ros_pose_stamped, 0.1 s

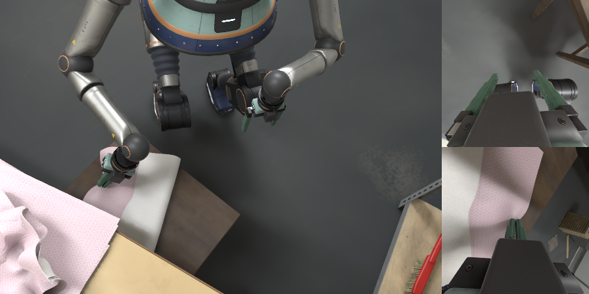R 394 -408 470, -1 -47 -88, -34 -83 45, 2. L 347 67 535, 0 0 -100, 0 -100 0, 80. Camera 817 -319 1629, -36 21 -91, 28 95 11
right_pose: {position: {x: 0.3940, y: -0.4083, z: 0.4701}, orientation: {x: 0.955, y: -0.168, z: 0.037, w: 0.241}}
right_gripper: {position: 0.0019}
left_pose: {position: {x: 0.3465, y: 0.0669, z: 0.5354}, orientation: {x: 1.000, y: 0.000, z: 0.000, w: 0.000}}
left_gripper: {position: 0.0800}

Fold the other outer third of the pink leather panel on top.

right_pose: {position: {x: 0.3959, y: -0.4042, z: 0.4770}, orientation: {x: 0.955, y: -0.168, z: 0.037, w: 0.240}}
right_gripper: {position: 0.0004}
left_pose: {position: {x: 0.3464, y: 0.0669, z: 0.5351}, orientation: {x: 1.000, y: 0.000, z: 0.000, w: 0.000}}
